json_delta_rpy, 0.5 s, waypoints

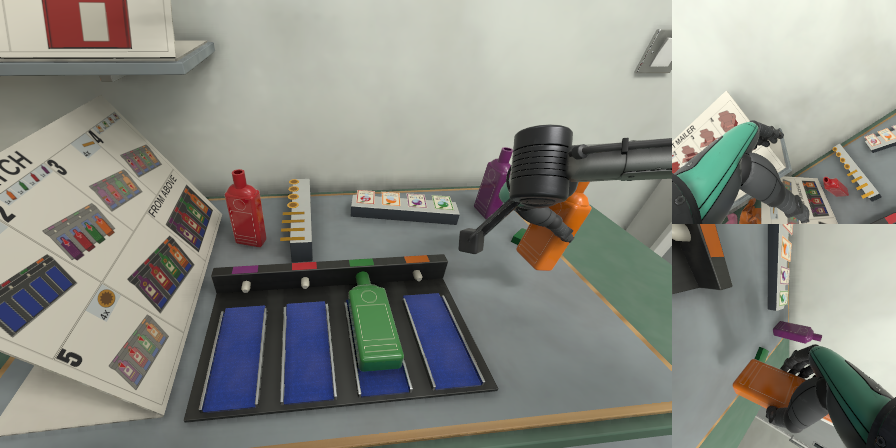R 508 -379 139, -5 -78 -62, 99 5 -14, 52, tips 17 14 124, 21 82 125, 4 81 125, -12 80 122, -27 79 109. L 560 80 482, 22 0 -98, -98 0 -22, 96, tips 15 12 123, 21 -106 124, 4 -106 125, -13 -107 122, -28 -104 102. Base. Head -6 29. Camera 153 -9 425, 80 -9 -60, -10 -99 1

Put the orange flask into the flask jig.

{"right": {"position": {"x": -23.2, "y": 32.0, "z": 2.7}, "rotation": {"roll": 12.1, "pitch": 9.0, "yaw": 12.4}, "grip": 0.39, "thumb": {"thumb_x": -2.0, "thumb_y": 31.0, "thumb_z": -8.0}, "index": {"index_x": -0.1, "index_y": -16.6, "index_z": -2.1}, "middle": {"middle_x": 0.2, "middle_y": -10.0, "middle_z": -2.0}, "ring": {"ring_x": -0.2, "ring_y": -3.6, "ring_z": -0.8}, "little": {"little_x": 0.0, "little_y": -1.5, "little_z": 0.1}}, "left": {"position": {"x": 0.0, "y": 0.2, "z": 0.0}}, "base": {"forward": 0.1, "left": 0.0, "turn_left": 0.0}}
